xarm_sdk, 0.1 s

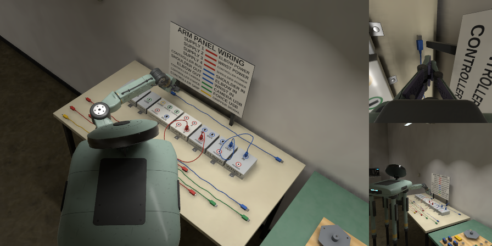R 893 -228 82, 47 -42 -78, 57 -53 63, 0. Base. Camera -716 -119 1586, 66 -7 -74, -5 -100 6
arm.set_servo_cartesian([893.3, -228.1, 81.7, 141.0, -0.1, 47.5])
arm.set_gripper_position(0)
base.move(0.0, 0.0, 0.0)

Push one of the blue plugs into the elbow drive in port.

arm.set_servo_cartesian([898.8, -232.6, 60.7, 140.8, -0.2, 47.6])
arm.set_gripper_position(1)
base.move(-0.1, 0.1, 0.0)
